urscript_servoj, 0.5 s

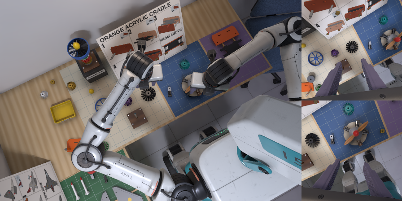R joints 101 18 -80 114 -74 98 -48, 321 -25 248, 0 0 -100, -56 -83 0, 63. L joints 105 42 -80 102 105 -102 44, 444 172 299, 5 -6 -100, -33 -94 4, 52. Torso joints 373. Base. Camera 228 259 1124, 17 -9 -98, -45 -89 0
servoj([1.7651, 0.3196, -1.3896, 1.9943, -1.2984, 1.7137, -0.8415]) # right
rq_move(130) # right
servoj([1.8387, 0.7332, -1.4041, 1.7768, 1.8280, -1.7850, 0.7597]) # left
rq_move(151) # left
set_torso([0.373])
set_base([0.000, 0.000, 0.0000])

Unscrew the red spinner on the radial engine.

servoj([1.7794, 0.4116, -1.5055, 1.9899, -1.3364, 1.6271, 0.0075]) # right
rq_move(165) # right
servoj([1.7403, 0.8193, -1.3495, 1.9260, 1.7851, -1.6520, 0.4831]) # left
rq_move(156) # left
set_torso([0.372])
set_base([0.000, 0.000, 0.0001])
